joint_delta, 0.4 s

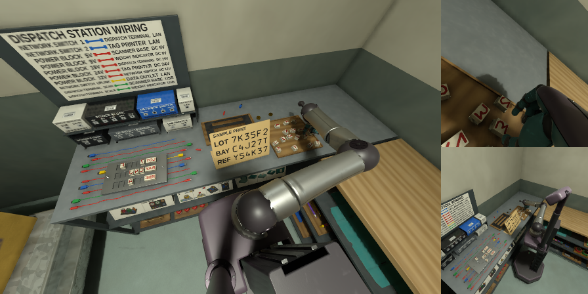R joints 84 79 64 67 72 -65 -91, 401 -588 61, 0 0 -100, -12 -99 0, 21, tips 15 22 124, 15 71 125, 6 43 74, -10 40 66, -22 39 60. Torso joints 758. Base. Camera 9 127 773, 54 -18 -83, -32 -95 0

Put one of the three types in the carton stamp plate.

R496504496500493502509500t500500500i500500500m500500500r500500500l500500499 B500500500
